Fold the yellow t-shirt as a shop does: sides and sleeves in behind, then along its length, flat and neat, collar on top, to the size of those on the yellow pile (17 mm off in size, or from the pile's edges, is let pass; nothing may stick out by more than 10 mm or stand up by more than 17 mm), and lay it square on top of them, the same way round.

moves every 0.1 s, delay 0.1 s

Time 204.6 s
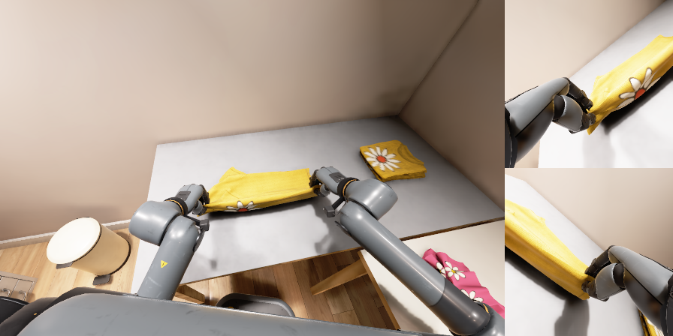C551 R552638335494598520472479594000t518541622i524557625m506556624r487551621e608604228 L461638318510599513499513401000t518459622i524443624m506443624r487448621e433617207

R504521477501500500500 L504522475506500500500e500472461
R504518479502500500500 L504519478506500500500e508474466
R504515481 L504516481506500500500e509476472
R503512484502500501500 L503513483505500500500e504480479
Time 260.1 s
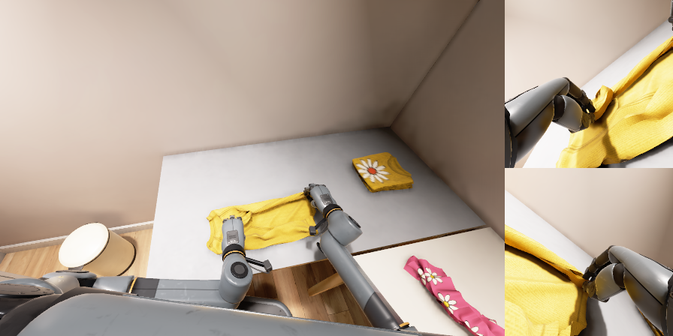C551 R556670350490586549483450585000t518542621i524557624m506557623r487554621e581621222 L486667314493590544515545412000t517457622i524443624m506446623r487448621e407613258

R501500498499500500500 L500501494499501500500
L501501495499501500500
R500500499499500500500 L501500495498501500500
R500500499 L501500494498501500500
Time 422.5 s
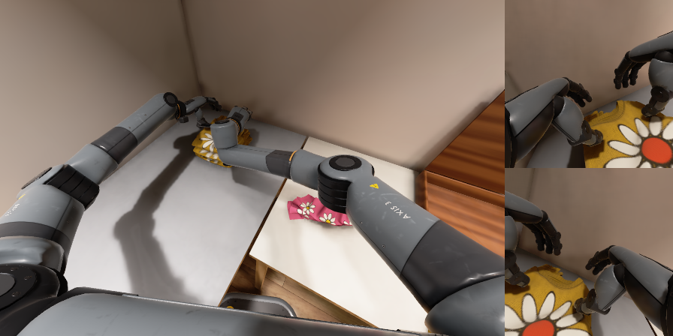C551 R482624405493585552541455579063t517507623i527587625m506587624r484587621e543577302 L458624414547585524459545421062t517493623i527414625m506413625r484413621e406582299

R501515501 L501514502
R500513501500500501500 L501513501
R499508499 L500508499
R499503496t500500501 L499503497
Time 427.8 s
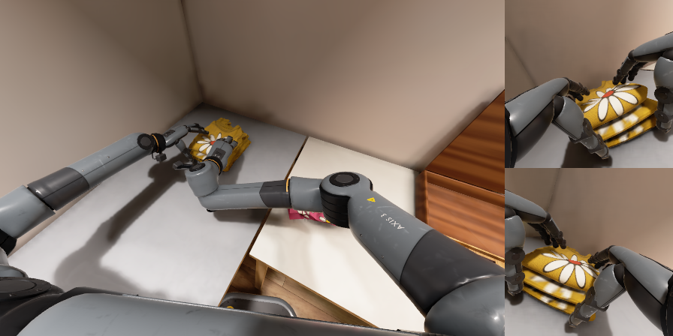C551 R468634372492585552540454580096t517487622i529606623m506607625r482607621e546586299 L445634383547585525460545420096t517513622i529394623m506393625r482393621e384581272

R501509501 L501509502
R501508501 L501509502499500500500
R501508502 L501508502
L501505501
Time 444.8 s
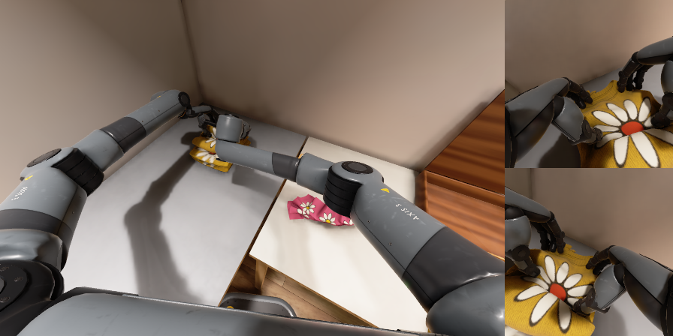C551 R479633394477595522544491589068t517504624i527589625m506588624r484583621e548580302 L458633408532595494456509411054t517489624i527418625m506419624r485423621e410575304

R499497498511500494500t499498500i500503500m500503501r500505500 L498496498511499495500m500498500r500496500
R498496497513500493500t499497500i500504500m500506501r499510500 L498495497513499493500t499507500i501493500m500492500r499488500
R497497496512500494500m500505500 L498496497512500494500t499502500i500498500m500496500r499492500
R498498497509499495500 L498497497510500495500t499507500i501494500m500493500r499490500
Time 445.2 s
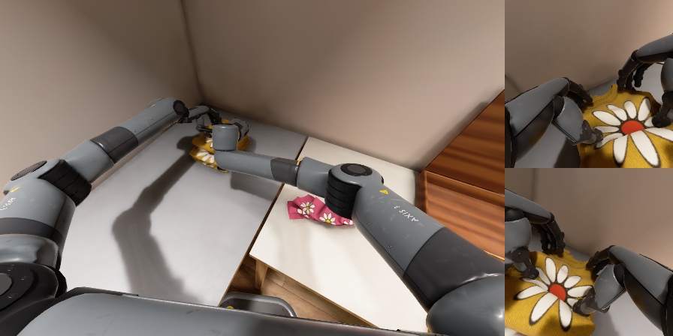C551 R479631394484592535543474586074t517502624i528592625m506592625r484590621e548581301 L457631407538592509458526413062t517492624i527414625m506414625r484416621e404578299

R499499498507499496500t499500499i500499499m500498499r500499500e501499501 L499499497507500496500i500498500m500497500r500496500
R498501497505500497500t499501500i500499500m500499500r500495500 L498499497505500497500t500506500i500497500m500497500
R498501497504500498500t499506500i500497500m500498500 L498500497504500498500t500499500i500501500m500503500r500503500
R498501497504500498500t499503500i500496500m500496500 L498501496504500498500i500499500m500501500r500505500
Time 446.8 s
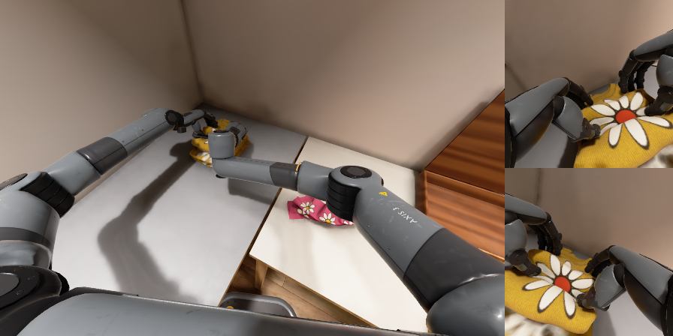C551 R477632390484592536543474586045t518517623i526578625m506579625r485576621e549583301 L455632403541590513458531415039t517480624i526424625m506426625r485426621e398580293

R501504502491500504500t500510498m500495499r500496500 L501502502490500505500t501485497i499510498m500505499r500505500
R500503502491500504500t500504500m500495500r500494500 L502502502490501505500t500488497m500505499r500504500
R500502502492500504500t500499500r501494500 L501502502491500505500t500495499i500503500r500503500
Rt499497501 L501501501494500503500t499501500m500503500r500504500
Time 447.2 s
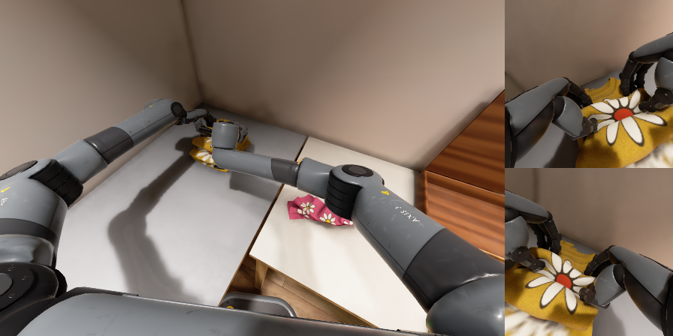C551 R477633390478595524544488589027t518528622i526570624m506573624r485570621e548582301 L455633403534594499456515411020t518468621i525433623m506430624r485431621e402577298

Rr500497500 Lt499503502i500499501
Rt499497501i500500501 L500501500t500503502i500499501r500503500
Lt500503501r500503500
Rr500499500 Lt500501500m500502500r500503500
Rm500498501r500498500 Li500501500r500503499
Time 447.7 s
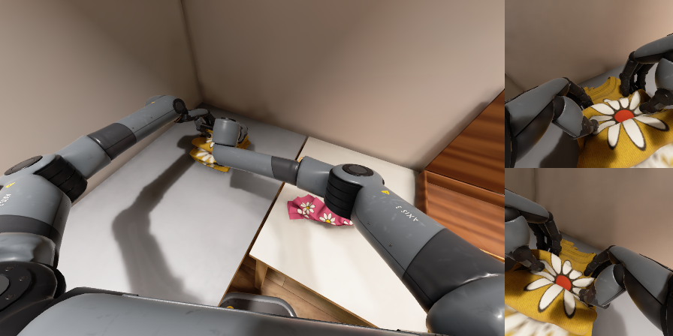C551 R477633390477595522544490589028t517526623i526569625m506572624r486566621e548582301 L455633403532595496456511411023t517472623i525432625m506432624r486435622e403576300

R500501499499500501500 L500501500499500501500t500501501m500501501
R500500499495500502500t500496501i500502500m500500501r500502500 L500500500495500503500
R500499500492500504500t500493501i500505500m500503500r499508500e500494503 L500498500491500504500i500499500r500501500
R500499500491500505500t500492501i501507500m500505500r499510500 L501498500489500505500t499502500i500498500m500499500r500498500
R500498500491500504500t499497500i500502500m500500499r499506500 L501498500490500505500t499502500r500496500
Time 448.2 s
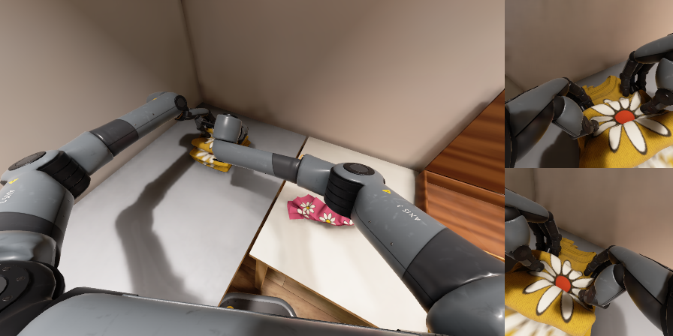C551 R477633390474595516544497590032t517523624i526571625m506572625r486568621e548580302 L455633403529595489456503410024t517473624i525433624m506432625r486437621e406574302

R500498500492500503500t499494500i500505500m500505500r499507500 L500498500491500505500t500508500i501494500m500494500r499489500
R500498500493500503500t500498500i500502500m500502500r500502500 L500498500493500504500t500503500i500499500m500498500r499494500
R500498500495500503500t500495500i500505500m500506500r500505500 L500498499494500503500t500507500i501494500m500493500r499490500
R500499500496500503500t500499500i500502500m500503500r500501500 L500498499495500502500t500501500i500499500m500497500r500496500
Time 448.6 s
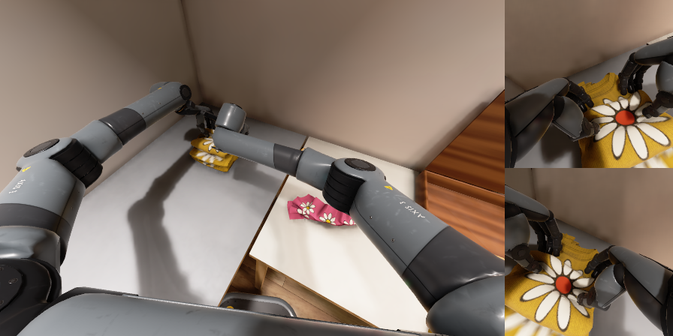C551 R477632390469595504544511589043t517517624i526576625m506577625r485576621e547579302 L455632402523595477456488411033t517478624i526428625m506428625r485429621e411571307

R499499499496500502500t500495500i500505500m500507500r500505500 L500499498496500502500t500507500i501493500m500492499r499490500
R499499499496500501500t500498500i500503500m500504500r500502500 L499499498497500502500t500502500i500499500m500496500r500496500
R499499499498500501500t500494500i501507500m500508500r499506500 L499499498t500507500i501494500m500491500r499491500
R499499498498500501500t500498500i500504500m500504500r500502500 L499499498499500501500t500502500i500498500m500496500r500496500
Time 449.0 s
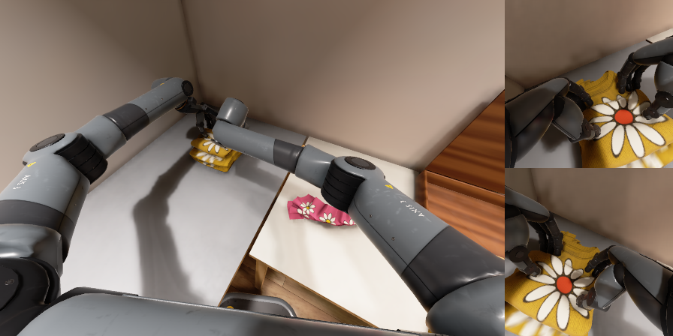C551 R476631389466594498544517588051t517514624i527580625m506582624r484580621e546578303 L454632401520594471457481412043t517483624i526424625m506422624r485421621e413570308

R500499498t500494500i501508500m500508500r499506500 L498499497t500507500i501493500m500491500r499491500
R499499498499500501500t500497500i500503500m500505500r500503500 L498499497499500500500t500502500i500498500m500496500r500496500
R499500498t500494500i500504500m500508500r499506500 L498500497t500507500i501493500m500494500r499492499
R499500498500500500500 L499500497500500499500t500503500i500497500m500501500r500496500
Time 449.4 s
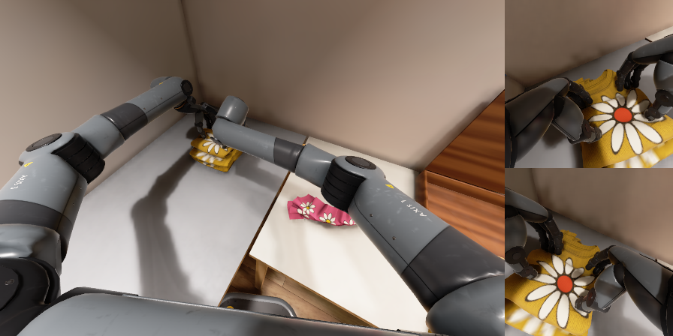C551 R476631388465594497544520588063t517509624i527587625m506589624r484585621e547578303 L454631400519593470457480412055t517488624i527419625m506414624r484413621e412569308

R499500498501500499500t500495500i500503500m500507500r500505500 L499500497501500499500t500508500i501492500m500495500r499492499
R499500498t500496500i500503500 L499500497502500499500t500503500i500497500m500498500r500496500
R499501497501500499500t500495500i500504500m500506500r500504499 L498500496502500499500t500508500i501493500m500492500r499492500
R499501497502500499500t500495500i500504500r500504499 L498501496502501499500t500504500i500497500m500496500r500496500
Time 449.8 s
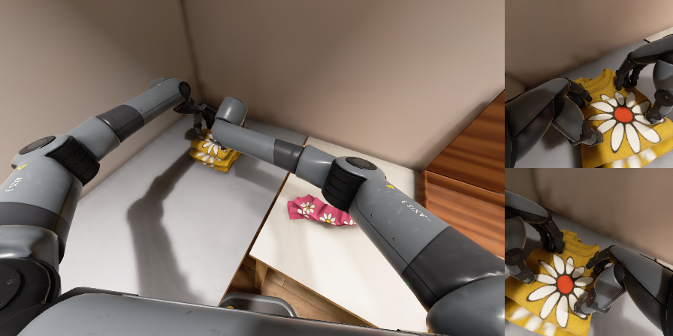C551 R475630387465594497544519588072t516504624i527590625m506595624r484590622e547578302 L453631399520594471457482412066t517494624i527412625m506410624r483407620e410570306

R499501497t500496500i500504500m500505500r500504500 L498501496502501499500t500508500i501492500m500490500r499492500
R499501498502500500500t500495500i500504500m500505500r500504500 L498501497502500499500t500504500i500496500m500494500r500496500
R498501498 L499501498t500506500i501494500m500491500r499493500
R498500498501500499500t501495499m500502499 L499500498501500499500t500504500
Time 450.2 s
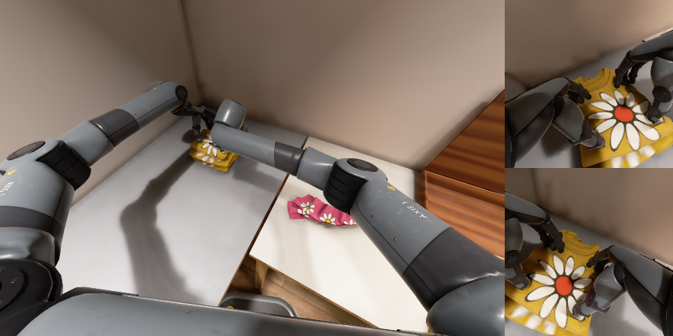C551 R475631386466594500544516588081t516500624i528595625m506599624r483595621e548579302 L452631397521594474456485411081t516501624i528405625m506402624r483400621e406570304

R499501499502500499500t501497499m500502500r500499500 L499501498502500499500i500497500m500495500
R499501499502500499500t500503500i500497500m500498500r500496500 L499502499502500499500r500499500
R499502498503500498500t500509501i500494501m500495501r500495500 L500502499503500498500m500499500r500501500
R499502498504499498500t500510502i500494501 L500501499504500498500t501498500i500502500r500505500e493499495
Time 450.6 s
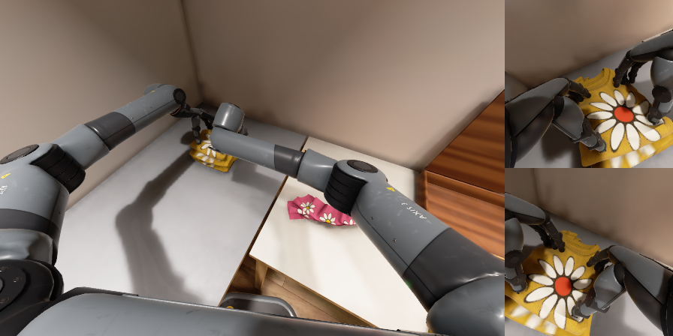C551 R475631386468595503544513589083t517498624i528595625m506600624r483595621e549580302 L452632397522595476456488411090t516505624i528401625m506396625r482396621e404571302

R499503498505500498500t500505500i500498500r500500501 L499502498505500498500t501493501i500504501m500503500r501509500
R500503499506500497500t500496499i500503499m500499500r500503500 L499503499505500497500t501489502i500506501m500504500
R500504499507500496500t499491498i501506499r500505500 L499505498506500497500t500492501
R499504499506500497500t499490499m500501500 L499504499506499497500t500497500i500502500r500503501
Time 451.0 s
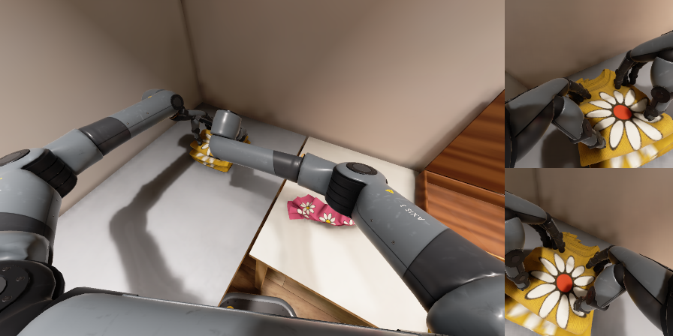C551 R474632385471595510544504590072t517505625i528592625m506597625r483593621e549581301 L452632396526595483456496411082t517500625i528405626m506398624r483403620e401572299

R499503499504500498500t499492499m500501500 L499502499504500498500t499502499
Rt500494499 L500502499501500499500t499504499r500503500
Rt500495499 L500501500i500499499
Lt499503499m500501500r500502500
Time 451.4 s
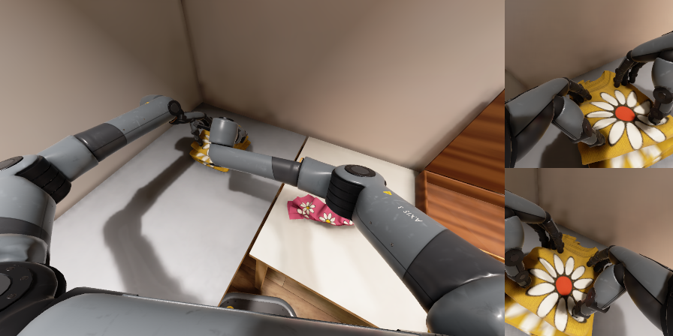C551 R475633385474595516545497589083t517497624i528596625m506597625r483597621e549582301 L452633396528595489456503410078t517498625i528407626m506400624r483406621e399573297

hold
Rt499496499 Lr500502500
L500501500i500501500m500501500r500503500
hold
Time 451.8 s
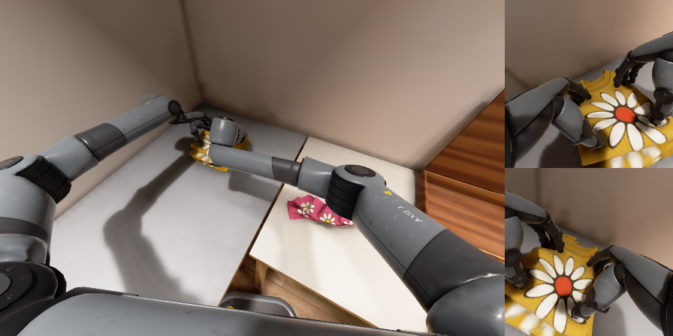C551 R474633385474595516545497589085t517495623i528596625m506597625r483597621e549582301 L452633396529595489456502410080t517500624i528407625m506401624r483408621e399573297

Lm500501500
Ri500502500m500502500r500501500 Lm500501500
Rt499496500m500503500r500502500 L500501501t500501500i500499500r500499500
R500501501501500500500 L501502502501500499500t500502500i500498500m500501500r500497500
Rt498495499i500501500m500504499r500502500 L501502502502500499500t500508499i501491500m500496500r499491500
R501502501501500499500i500502500r500502500 L501502503t499504500i500495500m500501500r500495500
R500502501m500503500 L501501503t499507499i501494500m500496500r499490500
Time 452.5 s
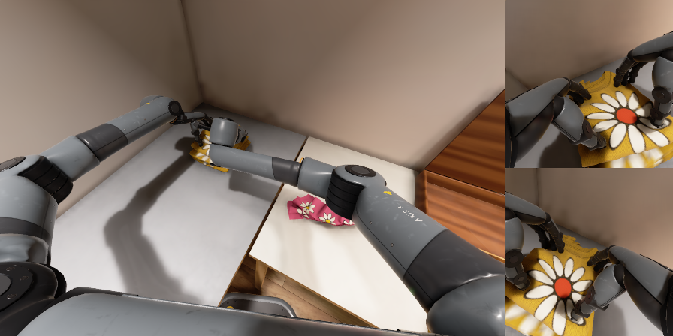C551 R475633386474595517545496589088t517494624i528598625m506599625r483599621e549582301 L452633397529595490456504410084t518503624i528403625m506401624r483406621e399573297

R500502502 L501501502501500499500t499503500i500499500m500499500r499494500
R500502502501500500500m500499500 L501501502t499504499i500498500m500497500r499493500
R500502501t499499500i500499500m500498500r500499500 L501501502i500501500m500499500
R501502501t500505501i500498500r500495500 L501501503t499500500
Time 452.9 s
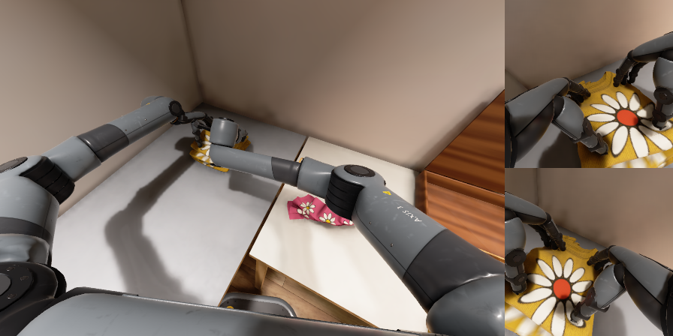C551 R475633386475595518545495589093t516492623i528600625m506602624r483600621e549582301 L453634398530595491456505410094t517510623i529398625m506399624r482397621e400574297

R501502502t500510502i500496501m500498501 Lt499498501m500501500
R501502502t500515502i500494501m500497500 L501501502t499493502i500501500r501507500
R501502503t500518502i499492502m500496501r500498500 L501501503t500489502i500503501m500503500r501509500
R502502503t500516501i500493501m500496500 L501501503t500484503i500506502m500504501r501508500
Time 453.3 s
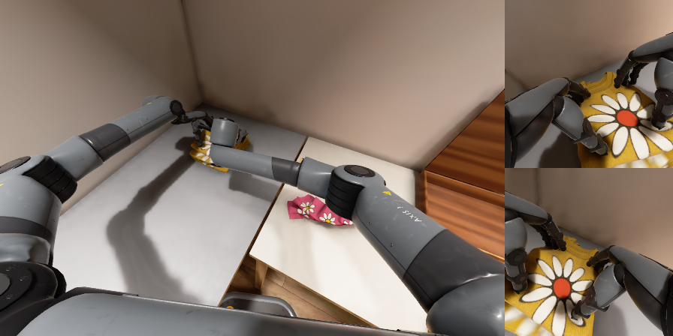C551 R475633387475595518544495589085t517497624i528596625m506599625r483595621e549582301 L453634399530595491456505410093t517509623i529399625m506399624r482396621e400574298

R502502504t500513500i500495500m500496500r500498500 L501501503t500482503i500508502m500504501
R502503504i500496500r500498500e500496502 L502501503t500486501i500507501m500504500r500503500
R502502503t500508499i500496499m500496500r500497500e500496502 L502501503
R502502503i500496499m500496500r500496500 L501502503t500494500i500502500
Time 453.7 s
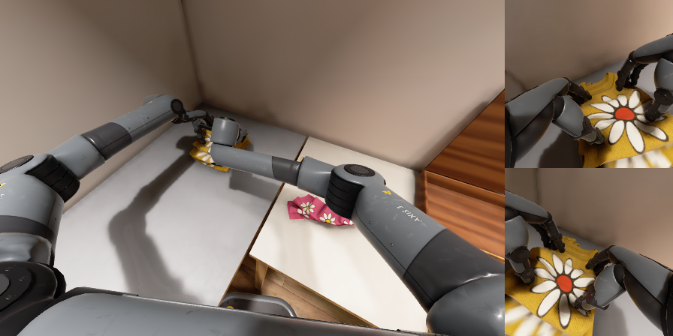C551 R475633388475595518544495589065t517510625i527589626m506595625r483593621e549581302 L453633399530595491456505410071t518494626i528408627m506404625r483404621e401574299

R502502504t500507499i500496499m500495500r500495500 L501502503501500500500t499495499i500502499m500502500r500502500
R502502504t500504499i500496499m500494500r501492500 L502501503t499495499i500503499m500502500r500502500
R502502504500500499500i500496500m500494500r501492500 L502501503t499495499m500502500r500502500
R502502504t500500499i500499500m500496500r500496500 L502501504t500493499i500503500m500504500r500504500
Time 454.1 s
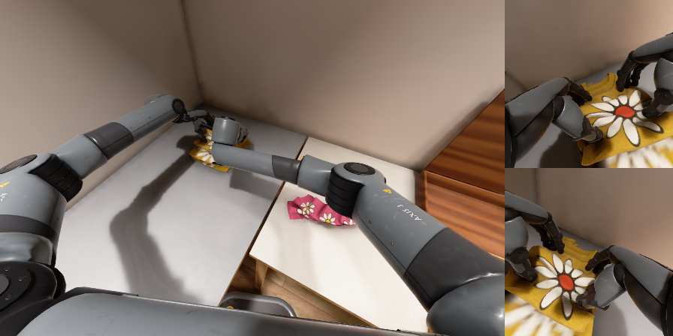C551 R476633389475595518544495589055t518515624i527584625m506590625r484588621e549581302 L454634400530595491456506410063t518489625i527411626m506407625r483407621e402574300

R503502504t499497500i500501500 L502501504t500493499i500504500m500505500r500505500
R503501504501500500500t499494500i500503500r500502500 L502501504t500492498i500506499m500506499r501506500
R503501504t499498500i500500499m500496500r500499500 L502501504t500491498i500507499m500507499r501507500
R502502504i500501500m500499500 L502501504t500491498i499508499m500508500r501509500
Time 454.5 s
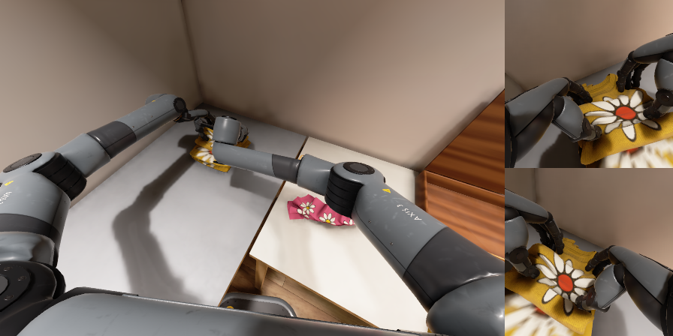C551 R477633390475595519544494589057t517512624i527583625m506586625r484584621e549581302 L455634402530595491456506410053t518483624i527416626m506412624r484412621e404575301

R502502504t499506500i500497500m500499500r500495500 L501501504501500500500i500507499m500509500r501510500
R503502504t500513499i500495500m500499500 L501501503t499497499m500507500r501509500
R503502505501500499500t500518498i499491499m500497499 L502501503t499499500m500505500r501508500
Rt500517497i499492499m500495499r500497500 L502501503500500499500t499500500m500504500r501506500
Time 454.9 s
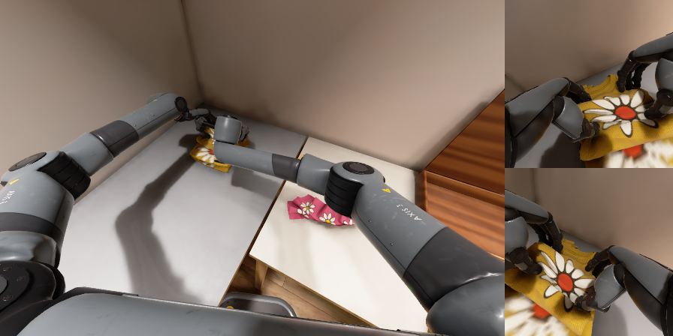C551 R477633391475595519544494589053t518513624i527581625m506584624r484580621e548581302 L455634403530595492456507410038t518477623i526424624m506421624r485422621e405575301

Rt500512498i499493499m500495499r500495500 Lt499501500r500505500
R501501501t500505500i500496500m500495500r501494500 Lt500501500
Rt499500501r500495500
Rt499498501m500497501r500496500
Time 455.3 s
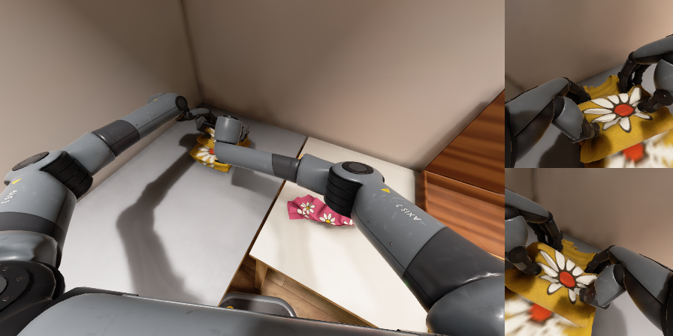C551 R478634392476595520544493589032t518527622i526573624m506578624r485575621e548580302 L456634404531595492456507410038t517479623i526425624m506425624r485428621e406575302

Rr500496500 Lt499500500i500499500
hold
Rt499498500m500498500 Lt499501500
Rr500499500
R501501502503500499500t499496501i500501501m500499500r500502500 L500501501503500499500t500502501i500499501m500498501r500499500
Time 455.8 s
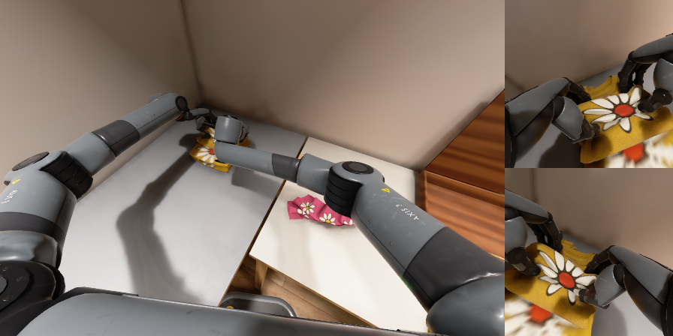C551 R478633392476595520544492589032t518525623i526572624m506576625r485570621e548580302 L456634404531595492456507410039t517480623i526424624m506425624r485428621e406575302

R502501504506500497500t499492501i500505501m500503500r499507500 L501501502506500498500t500506501i500496501m500496501r499494500
R502501504t499489501i501508500m500505500r499511500 L501501503504500498500t500508500i501495500m500494500r499490500
R502502503500500499500t499490500m500505500 L501501503i500495500m500494500r499491500
R502503504t499490500 L502502503499500500500t499506500
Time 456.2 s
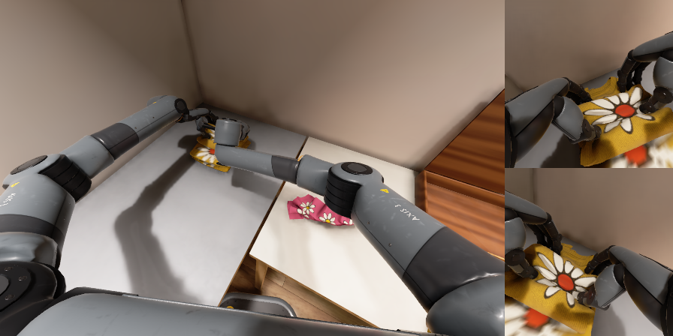C551 R479633394479594525544487589043t518519623i526578625m506579625r485578621e548581302 L456634405533594497456513411048t518485623i527420625m506420625r485421621e405576301

R501503503498500501500t499491500 L501501503t499505500i500499500
R501503502t498492500 L501501503499500501500t499505501
R501503502499500501500t498492500i500501500m500501500r500501500 L501501503t499505500i500499500m500499500r500498500
R501503503499500501500t498491500i500502500m500502500r500502500 L501501503499500500500t499505500i500498500m500498500
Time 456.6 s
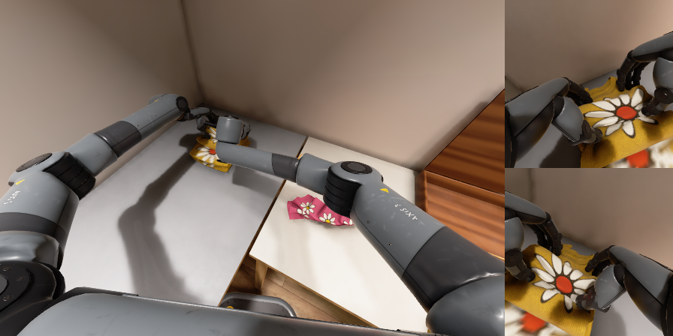C551 R479633395477595523544489589050t518514623i527580624m506581625r484580621e547580302 L457634406532595496456511411055t517490624i527418625m506418625r484418621e406576302

R501503503498500500500t498492500 L501502503499500500500t499505500i500497500r500497500
R501502502t498490500i500504501m500503500r500504500 L502501503t499506500i500497500m500497500r500497500
R501503502499500500500t498492500i500502500r500502500 L501501503499500501500
R501503503499500501500t498490499i500504500m500504500r500504500 L501501503t499506500i500496500m500496500r500496500
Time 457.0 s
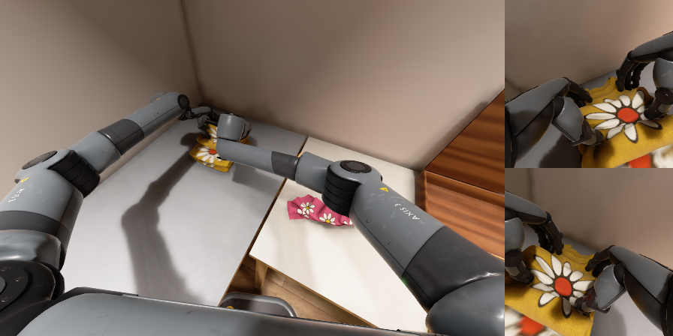C551 R480633396477595521544491589059t517508624i527583625m506583625r484583621e547580302 L457634407532595495456510411062t517494624i527415625m506415625r484415621e408576303

L501501503t499506499m500496500
R501503502499500500500t498491499i500505500m500505500r500505500 L501501502t499507499i500496500m500495500r500495500
R501502502t498492499 L501501502499500500500t499506499i500496500m500496500r500495500
R500502502499500500500t498492499i500504500m500505500r500504500 L501501503t499506499i500496500m500496500r499494500
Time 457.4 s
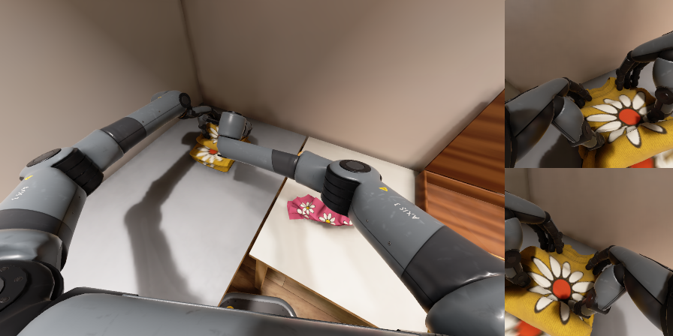C551 R480633397476595519545493589069t517501623i527587625m506587624r484588621e546579302 L458634408531595494456508411072t517499623i527411625m506410625r484411621e410575304

R500503502i500503500r500503500 L502501503t499505500m500497500r500495500
R501502502t499494500i500504500m500504500r500504500 L501501503t499506500i500497500m500496500r499494499
R501502502499500500500i500504500m500504500r500504500 L501501503t499504500i500497500r500495499
R501502503t500495500i500505500m500506500r500504500 L501501503t499505500i500496500m500496500r499493499
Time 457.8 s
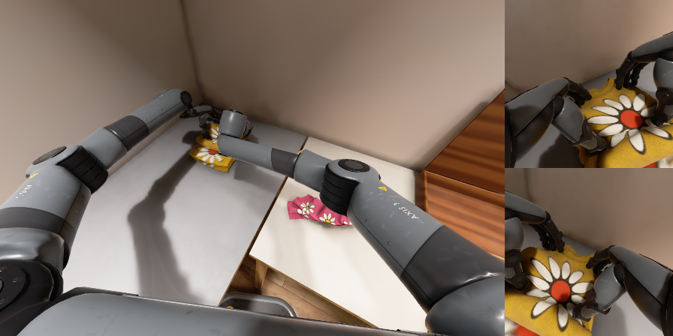C551 R481634397476595518545494589079t516496623i528591625m506592624r483592621e545579302 L458634409531595493456508410082t516505623i528407625m506406625r483404621e412575306

Rm500506500r500503500 L501501502499500500500t499504499i500496500m500496500r500496500
R501502502500500501500t500495499i500504500m500507500r500504500 L501501502t500504499i500496500m500496500
R501502503t500495499i500504500m500506500r500504500 L501501503t500504499i500496500m500496500r500498501
R501502503499500500500t500495499i500504500m500506500r500504500 L501500503t500504499i500497500m500496500r500497501
